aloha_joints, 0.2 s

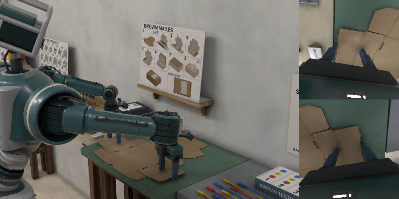R joints 80 44 -99 93 85 -72 53, 484 -209 19, 0 7 -100, -7 -99 -7, 70. L joints 80 39 -97 84 86 -74 42, 514 199 20, -1 -7 -100, -7 -100 7, 70. Torso joints 374. Base. Camera -481 -1338 768, 59 75 -30, 78 -62 -2
[1.391, 0.680, -1.686, 1.462, 1.506, -1.287, 0.726, 0.63, 1.401, 0.774, -1.720, 1.615, 1.481, -1.257, 0.927, 0.63, 0.374, 0.000, 0.000, 0.000]

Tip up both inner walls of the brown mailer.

[1.392, 0.698, -1.646, 1.478, 1.558, -1.277, 0.696, 0.61, 1.406, 0.798, -1.681, 1.639, 1.525, -1.240, 0.910, 0.61, 0.374, 0.000, 0.000, 0.000]
